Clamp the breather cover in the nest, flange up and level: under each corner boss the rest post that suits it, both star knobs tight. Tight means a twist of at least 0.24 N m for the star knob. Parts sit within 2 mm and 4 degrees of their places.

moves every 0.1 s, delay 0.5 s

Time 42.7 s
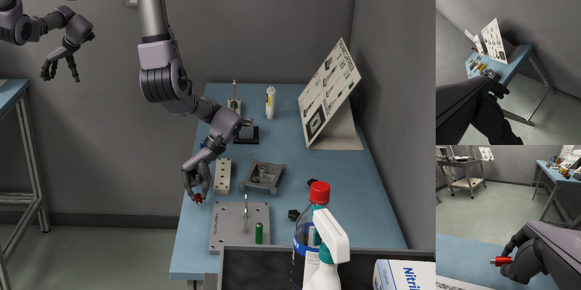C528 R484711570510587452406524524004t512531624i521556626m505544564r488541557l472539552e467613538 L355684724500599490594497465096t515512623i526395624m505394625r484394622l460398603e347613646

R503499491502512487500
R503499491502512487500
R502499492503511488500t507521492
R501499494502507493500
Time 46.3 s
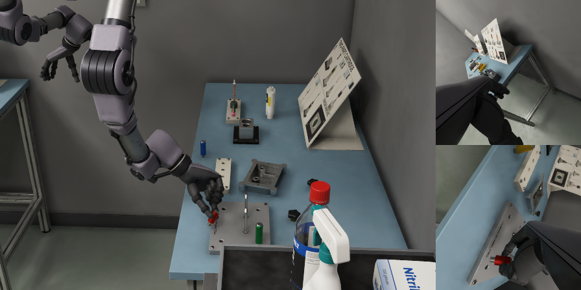C528 R497706539540559429571529564005t515531624i521556626m505545562r488543555l472540551e442600518 L355684724500600490594497465096t515512623i526395624m505394625r484394622l460398603e347613646

R504499492502513487500
R504499491502513487500
R504499492502512488500
R504499492502512488500
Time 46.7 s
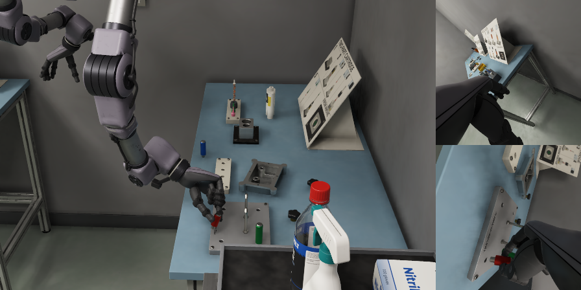C528 R498705535537555425585514551005t515531624i521556626m505545562r488543555l472540551e442604523 L355684724500600490594497465096t515512623i526395624m505394625r484394622l460398603e347613646

R503502493502510490500
R502508496501507494500
R501509498500504497500
R501505501
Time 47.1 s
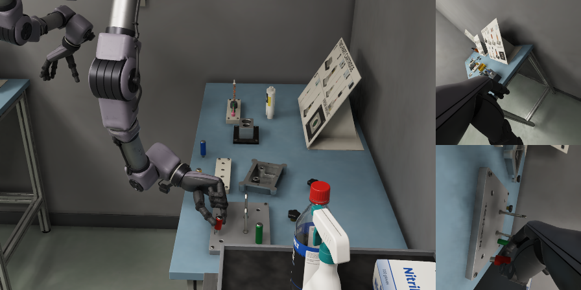C528 R500705531532551420594495534005t515531624i521556626m505545562r488543555l472540551e444608529 L355684724500600490594497465096t515512623i526395624m505394625r484394622l460398603e347613646

R500501500500500500500
R500500500
hold
R500501501500500499500
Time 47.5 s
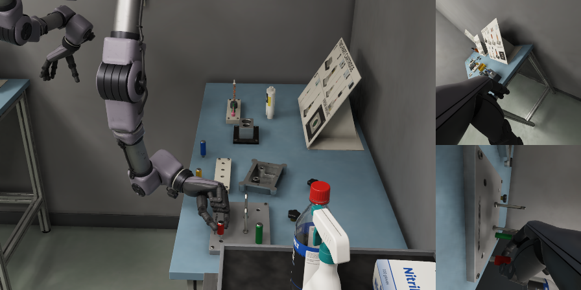C528 R501707529528550418596484523005t515531624i521556626m505545562r488543555l472540551e446612536 L355684724500600490594497465096t515512623i526395624m505394625r484394622l460398603e347613646

R500503501501500498500
R500505501501500498500t504521494
R500505500501500498500
R500505500
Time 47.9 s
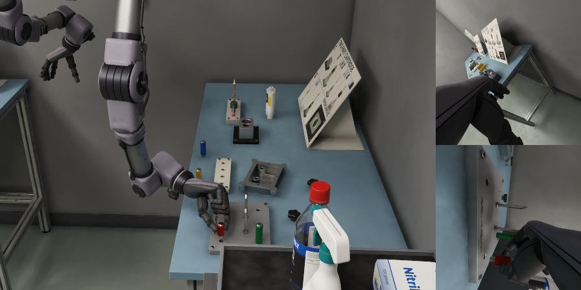C528 R501707529528550418596484523005t515531624i521556626m505545562r488543555l472540551e446612536 L355684724500600490594497465096t515512623i526395624m505394625r484394622l460398603e347613646

R500506500
R500506500t506522492
R500505500
R500505500
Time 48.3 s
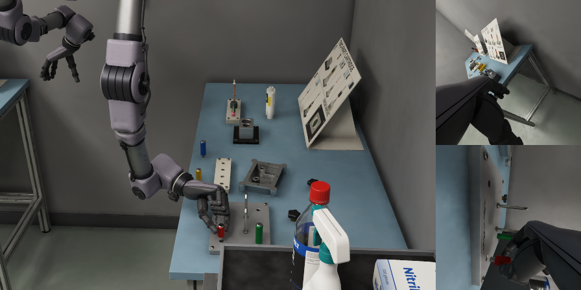C528 R501709529530550419595480523005t514530625i521556626m505545562r488543555l472540551e447614539 L355684724500600490594497465096t515512623i526395624m505394625r484394622l460398603e347613646

R500506500
R500505500
hold
hold
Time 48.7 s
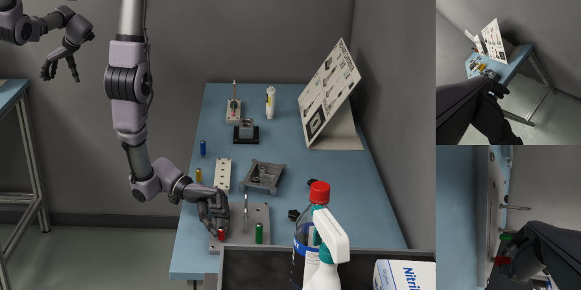C528 R501712530530550419595480523005t515530625i521556626m505545562r488543555l472540551e448615542 L355684724500600490594497465096t515512623i526395624m505394625r484394622l460398603e347613646

R500500500
hold
hold
hold
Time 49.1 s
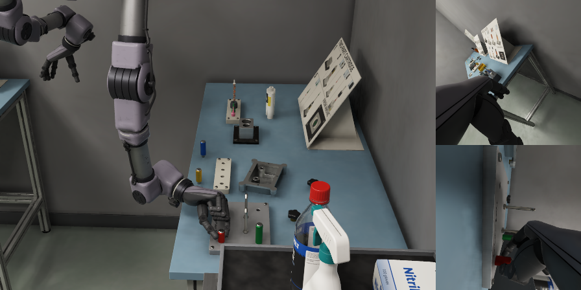C528 R501713530530550419595480523005t514531624i521556626m505545562r488543555l472540551e449616545 L355684724500600490594497465096t515512623i526395624m505394625r484394622l460398603e347613646

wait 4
Rt505518495i499482492
Rt502508498i499492497
Rt500499500i500501500
hold
R500500500
Rt501500500i500500499
Rt500498500i500502500
Rt501495500i501507500m500499502r500499502l500499502
Rt501492500i501512500m500499507r500499505l500499504
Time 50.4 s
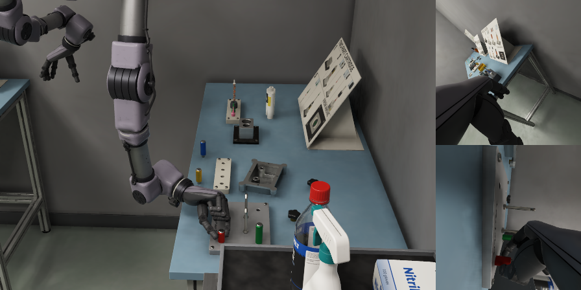C528 R501713530530550419595480523008t514528625i521558626m505545562r488543555l472540551e449616544 L355684724500600490594497465096t515512623i526395624m505394625r484394622l460398603e347613646

Rt501491500i501512500m500499509r500499506l500499504
Rt500491500i501511500m500499507r500499506l500499505
Rt500493500i501508500m500500505r500499505l500499504
Rt500497500r500499504l500499504
hold
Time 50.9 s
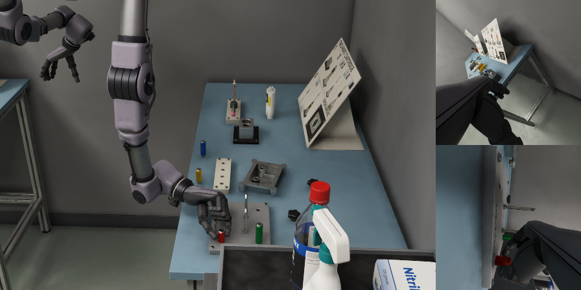C528 R501713530530550419595480523013t514525625i522563626m505544564r488542557l472540552e449616544 L355684724500600490594497465096t515512623i526395624m505394625r484394622l460398603e347613646

Rt500501500m500500501
R500492500
R499482499
R498473500498501504500
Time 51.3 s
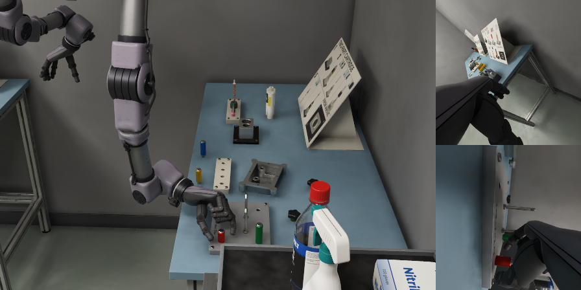C528 R501713530530550419595480523030t515515625i523577626m505543573r489540565l473538559e449616544 L355684724500600490594497465096t515512623i526395624m505394625r484394622l460398603e347613646

R497467503496501509500
R495476506495501513500
R493492507494501515500
R493503509494501517500
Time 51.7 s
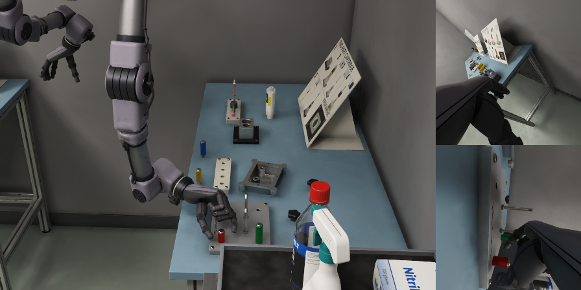C528 R500708529529550418596481523030t515516625i523577626m505543574r489540566l473538560e447614539 L355684724500600490594497465096t515512623i526395624m505394625r484394622l460398603e347613646

R493505510494501518500
R493505511494500518500
R493505512496499518500
R493505513497498518500
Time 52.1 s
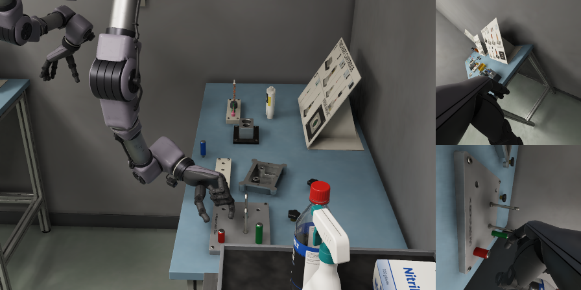C528 R498701532517548414598503522030t515516625i523577626m505543574r489540566l473538560e443608529 L355684724500600490594497465096t515512623i526395624m505394625r484394622l460398603e347613646

R492505513498497518500
R491505514499496518500
R492504515499495517500
R492503516500494517500
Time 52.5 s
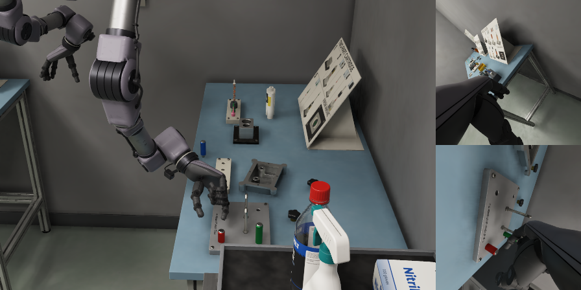C528 R494703537505544411592532521030t515516625i523577626m505543574r489540566l473538560e443609531 L355684724500600490594497465096t515512623i526395624m505394625r484394622l460398603e347613646

R492503518502493518500
R492503518502493517500
R492503518503492517500
R492502519504491516500
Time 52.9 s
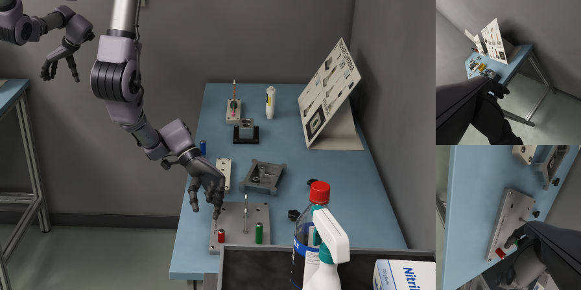C528 R490704542500543410581553525030t515516625i523577626m505543574r489540566l473538560e443610533 L355684724500600490594497465096t515512623i526395624m505394625r484394622l460398603e347613646

R492502520504491516500
R492502521504490515500
R493501521505490514500
R493500520506489514500
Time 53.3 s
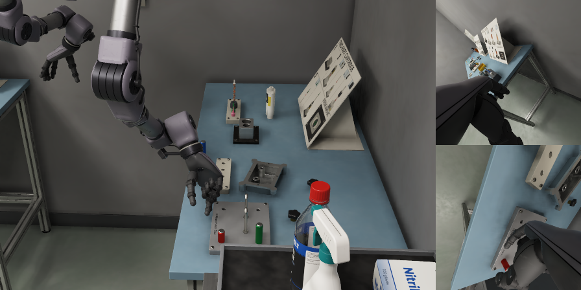C528 R487706550499545411561571535030t515516625i523577626m505543574r489540566l473538560e443611534 L355684724500600490594497465096t515512623i526395624m505394625r484394622l460398603e347613646

R494500521507488513500
R493499522507488512500
R493499523508488512500
R493498523508488512500
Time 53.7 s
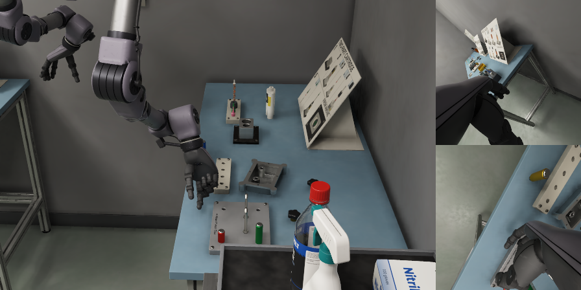C528 R483707559501551414537580548030t515516625i523577626m505543574r489540566l473538560e443612536 L355684724500600490594497465096t515512623i526395624m505394625r484394622l460398603e347613646

R494498523508488511500
R494497524509488510500
R494496524510487509500
R494496524510487508500
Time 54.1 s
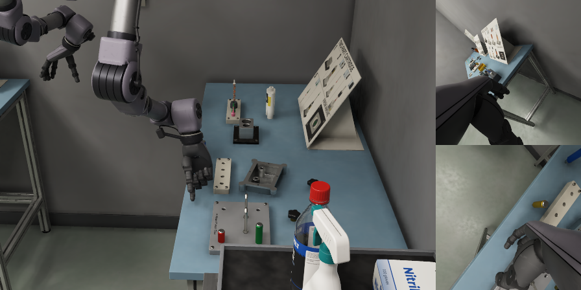C528 R480707569506560421511579561030t515516625i523577626m505543574r489540566l473538560e442612537 L355684724500600490594497465096t515512623i526395624m505394625r484394622l460398603e347613646

R494496525510487508500
R494495525511487508500
R494494525511486507500
R494493524512486506500
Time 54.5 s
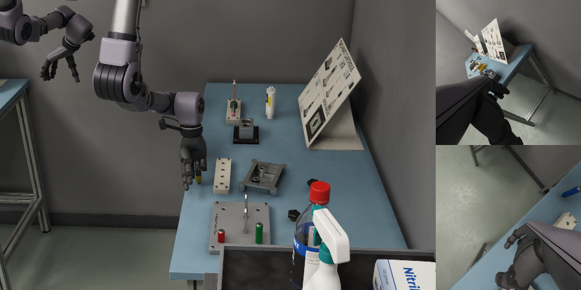C528 R477706582512573433483568571030t515516625i523577626m505543574r489540566l473538560e443613539 L355684724500600490594497465096t515512623i526395624m505394625r484394622l460398603e347613646

R494492526512487505500
R494491525512487504500
R494490526513487504500
R494490525513487504500
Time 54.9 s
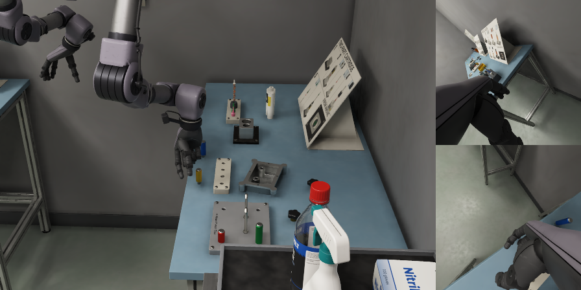C528 R475704593516584448461553575030t515516625i523577626m505543574r489540566l473538560e443614540 L355684724500600490594497465096t515512623i526395624m505394625r484394622l460398603e347613646

R495489525513486503500
R494489525513487503500
R494488525513487502500
R495486525513488501500
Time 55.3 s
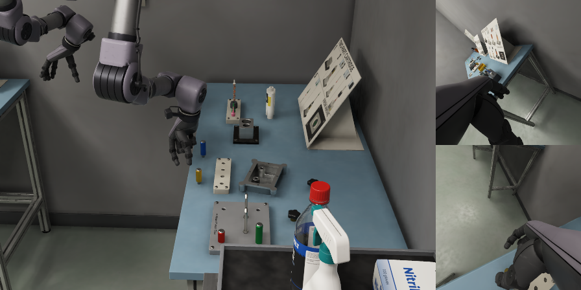C528 R472701604518592466445538574030t515516625i523577626m505543574r489540566l473538560e442614541 L355684724500600490594497465096t515512623i526395624m505394625r484394622l460398603e347613646

R494484525514488500500
R494484525515488500500
R494484524515488500500
R495484524514488500500
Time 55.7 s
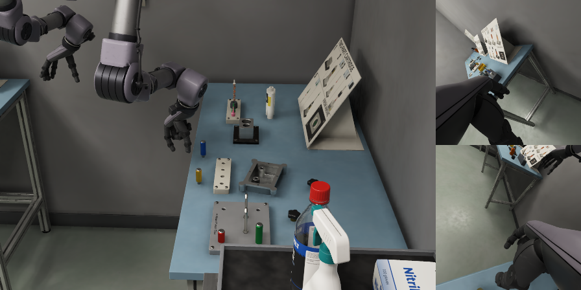C528 R470696616520597489429522567030t515516625i523577626m505543574r489540566l473538560e442615542 L355684724500600490594497465096t515512623i526395624m505394625r484394622l460398603e347613646

R495486522513489500500
R496489518511492500500
R498492512507495500500
R499496506504497500500
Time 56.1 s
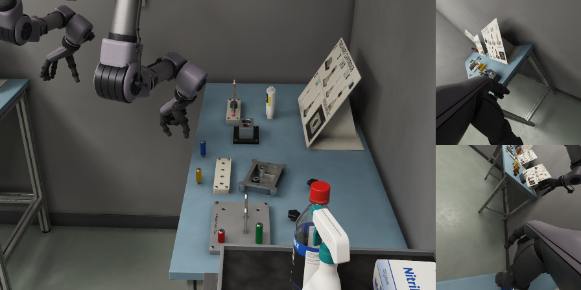C528 R467688628519597515417508556030t515516625i523577626m505543574r489540566l473538560e442615543 L355684724500600490594497465096t515512623i526395624m505394625r484394622l460398603e347613646

R500499502
hold
hold
hold
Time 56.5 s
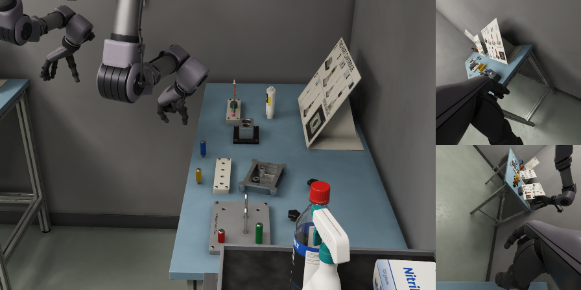C528 R465683636517593532411501545030t515516625i523577626m505543574r489540566l473538560e444616545 L355684724500600490594497465096t515512623i526395624m505394625r484394622l460398603e347613646

B496496503
B489489508
B480479515
B472470521
B465463526
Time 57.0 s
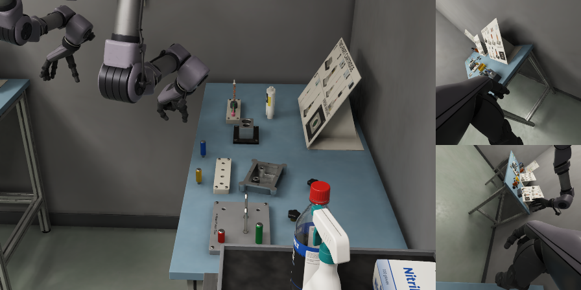C528 R465683637516593533410500544030t515516625i523577626m505543574r489540566l473538560e444616545 L355684724500600490594497465096t515512623i526395624m505394625r484394622l460398603e347613646

B460458530
B458456532
B458456532
B459457531
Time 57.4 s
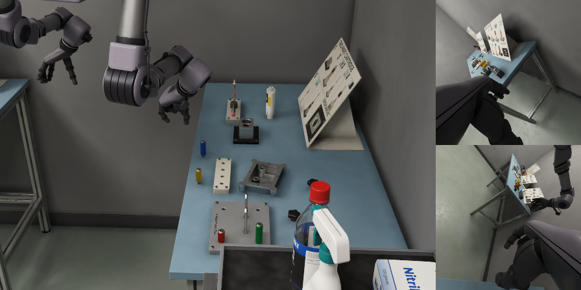C528 R469683628515593534408500540030t515516625i523577626m505543574r489540566l473538560e451616537 L354684709500600490595497470096t515512623i526395624m505394625r484394622l460398603e349613634

B463460529
B468466524
B475474519
B483483513
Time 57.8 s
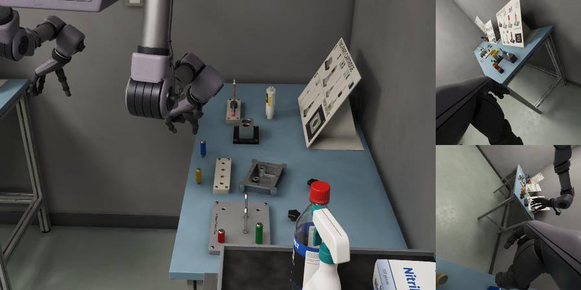C528 R475683612512593535405500532030t515516625i523577626m505543574r489540566l473538560e467616518 L354684684501600490598497478096t515512623i526395624m505394625r484394622l460398603e357613605

B492492506
hold
hold
hold
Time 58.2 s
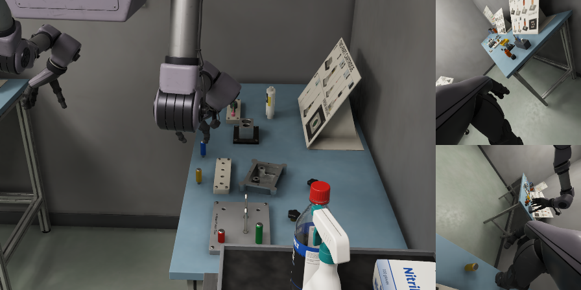C528 R483683599509593536403500525030t515516625i523577626m505543574r489540566l473538560e482616505 L356684661502600490599497486096t515512623i526395624m505394625r484394622l460398603e365613583

hold
hold
R499508500
R499516500
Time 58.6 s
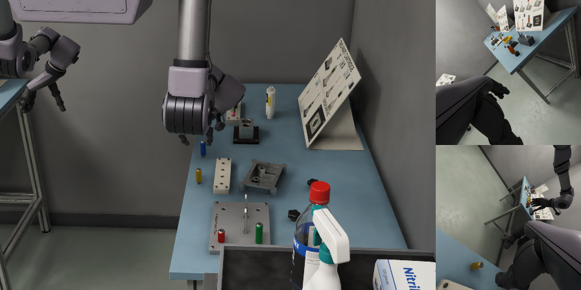C528 R484683598509593536403500524030t515516625i523577626m505543574r489540566l473538560e484616503 L356684658502600490599497487096t515512623i526395624m505394625r484394622l460398603e366613580

R498517501500499500500
R499514500
R499508500
hold
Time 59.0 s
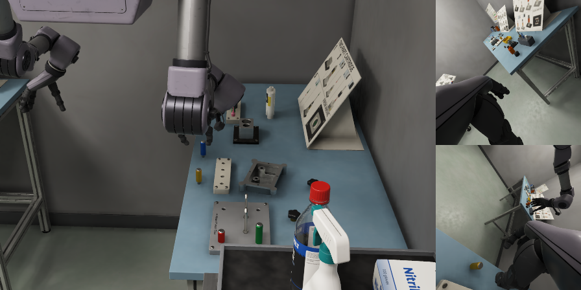C528 R483685597509593536403500524030t515516625i523577626m505543574r489540566l473538560e484616503 L357684658502600490599497487096t515512623i526395624m505394625r484394622l460398603e366613580

hold
R500500500
hold
Rt500497500i500504501m500500504r500500501
